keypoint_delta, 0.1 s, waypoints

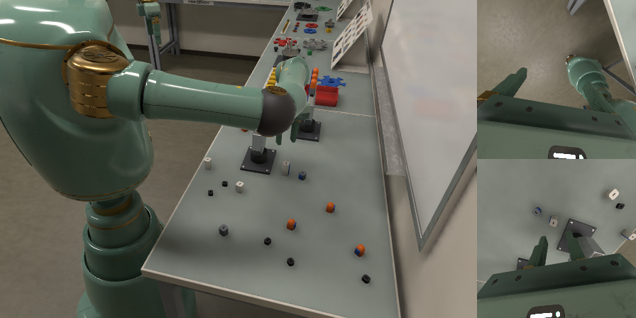R 143 573 835, 0 100 1, -95 0 -30, 36. L -315 407 1273, 0 100 0, 42 0 -91, 110. Base. Camera 711, 0 61 79, 100 0 0

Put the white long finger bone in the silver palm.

R500507501502500494499500504 L500500499500499501500499501 B500500501
